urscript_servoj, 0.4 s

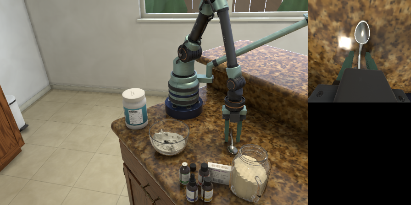R joints -47 22 137 17 44, 205 218 17, 4 4 -100, 5 -100 -4, 30. Camera 1000 152 640, -83 -24 -51, -25 97 -6
servoj([-0.8156, 0.3899, 2.3992, 0.2979, 0.7666])
rq_move(159)

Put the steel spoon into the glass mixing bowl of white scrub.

rq_move(178)
